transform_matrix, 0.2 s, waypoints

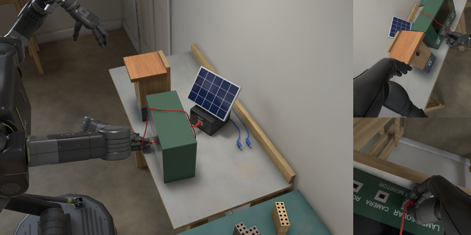R 467 -34 49, 94 -31 15, 18 7 -98, 0, tips 14 42 123, 26 55 126, 4 45 122, -10 43 56, -22 42 51. L 329 294 330, -6 8 -99, -86 51 9, 96, tips 15 12 123, 21 -106 124, 4 -106 125, -13 -107 122, -28 -104 102. Base. Camera 336 -896 1049, 20 68 -71, 96 -28 0
right matrix: -0.293 0.182 0.939 0.467 -0.949 0.066 -0.309 -0.034 -0.118 -0.981 0.153 0.049; gripper: 0.000; thumb: 0.014 0.042 0.123; index: 0.026 0.055 0.126; middle: 0.004 0.045 0.122; ring: -0.010 0.043 0.056; little: -0.022 0.042 0.051
left matrix: -0.513 -0.856 -0.061 0.329 -0.858 0.508 0.081 0.294 -0.038 0.094 -0.995 0.330; gripper: 0.096; thumb: 0.015 0.012 0.123; index: 0.021 -0.106 0.124; middle: 0.004 -0.106 0.125; ring: -0.013 -0.107 0.122; little: -0.028 -0.104 0.102
base: 0.000 0.000 0.000

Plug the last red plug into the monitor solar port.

right matrix: -0.293 0.183 0.938 0.471 -0.949 0.067 -0.309 -0.036 -0.119 -0.981 0.154 0.050; thumb: 0.017 0.059 0.115; index: 0.021 0.042 0.121; middle: 0.005 0.040 0.119; ring: -0.011 0.043 0.056
left matrix: -0.513 -0.856 -0.062 0.329 -0.858 0.508 0.081 0.295 -0.037 0.095 -0.995 0.330
